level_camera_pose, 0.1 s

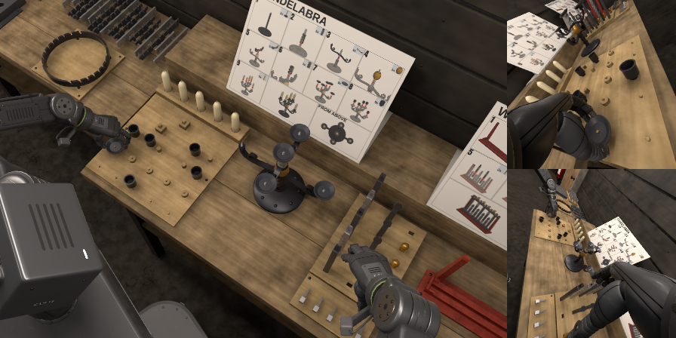R 189 866 221, 0 100 0, -18 0 98, 81, tips 13 -10 103, 18 89 104, 3 89 105, -11 90 102, -24 88 86. L -381 1166 682, 1 100 0, -100 1 -7, 45, tips 13 -9 105, 20 -67 105, 5 -67 105, -8 -34 51, -18 -33 46. Base. Camera 1190, 1 89 46, 100 -1 0
R547716305500600500482500598081t500500500i500500500m500500500r500500500l500500500 L405791421501600500400501493045t500500500i500500500m500500500r500500500l500500500 B500500500

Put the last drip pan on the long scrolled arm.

L405789421500600500400500492030t501480497i499510499m500511498r500500499l500500499
